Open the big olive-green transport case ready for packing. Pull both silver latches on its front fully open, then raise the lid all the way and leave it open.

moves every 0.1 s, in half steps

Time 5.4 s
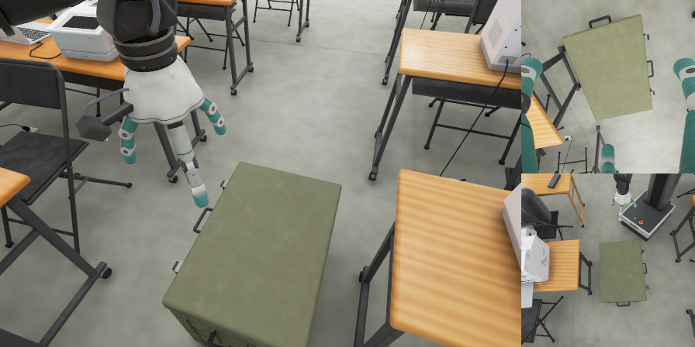C547 R469572326500600500457500590142t500418647i571541647m429541647e450510310

hold
Rt500508503i497498502m503498502
Rt500537510i482491507m517490507
Rt500569507i462482510m536479510
Rt500592489i451476507m547472507
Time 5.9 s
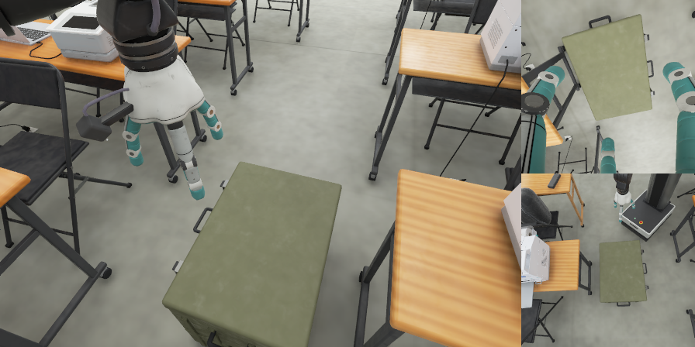C547 R469572326500600500457500590105t500451656i556534653m443533653e450510310

Rt500580476i456479503m543474502
Rt500548478i472486499m527484499
Rt500519488i493497500m505497500
Rt500505496i500500499m502499499
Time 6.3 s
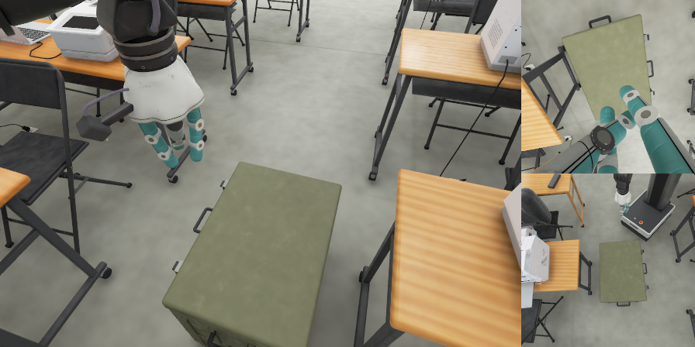C547 R469572326500600500457500590031t500529634i516514656m482510656e450510310

Rt500498501i492494491m505497492
Rt500481510i494493474m511494474
Rt500471515i500495457m503499459
Rt500478510i508501462m496503463
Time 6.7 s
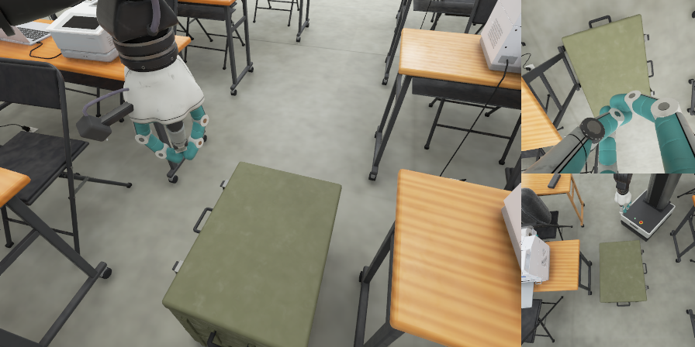C547 R469572326500600500457500590013t500521638i511505635m490503635e450510310

Rt500483508i505504477m494506474
Rt500493503i502503489m499503487
Rt500494501i502501496m497502495
Rt500496501
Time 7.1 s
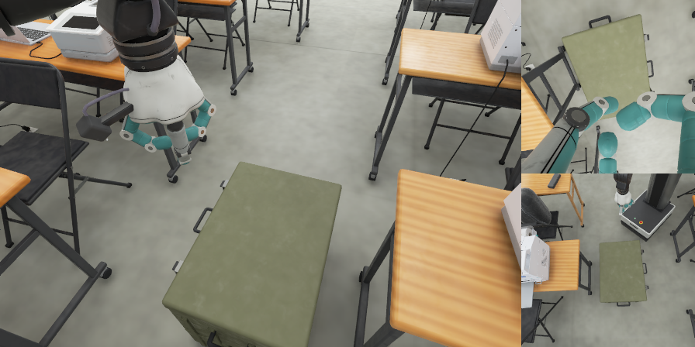C547 R469572326500600500457500590010t500504646i516509610m485508609e450510310

Rt500496501
R497500503499500498500
R493500506499500496500
R489500507498498494500
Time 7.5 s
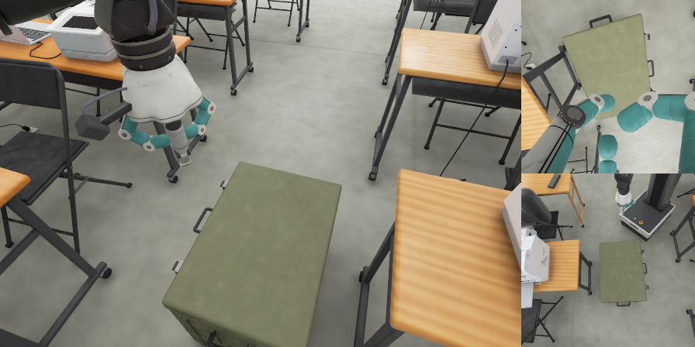C547 R469572326501600500457501590009t500500647i517509609m483509608e449510310

R486500508498498492500
R482498511497498490500
R479498514496498486500
R475496517496498485500
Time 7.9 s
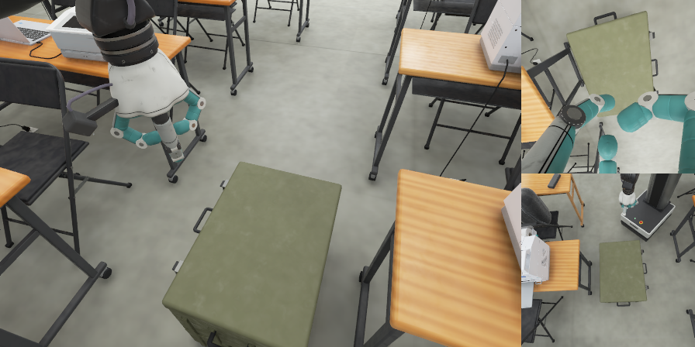C547 R466572328508600498456506590009t500500647i517509609m483509608e442510313

R470496518495498483500
R468494521495498483500
R466492521495496481500
R465490524494496479500
